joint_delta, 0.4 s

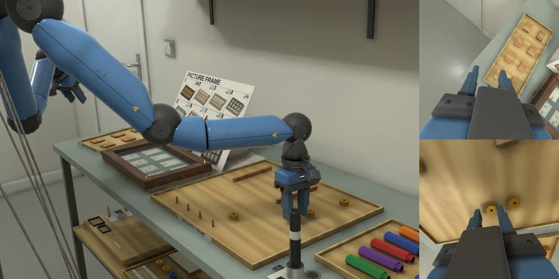R joints 27 35 56 0 -90 -114, 573 -466 888, 0 0 -100, 100 -6 0, 37. L joints 55 6 118 14 -92 -20, 393 576 1034, 49 29 -82, 51 -86 0, 46. Torso joints 761. Base. Camera -209 -1311 1470, 51 80 -31, 83 -55 -5

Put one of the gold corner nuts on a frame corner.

R499502495502504501500 B500500500
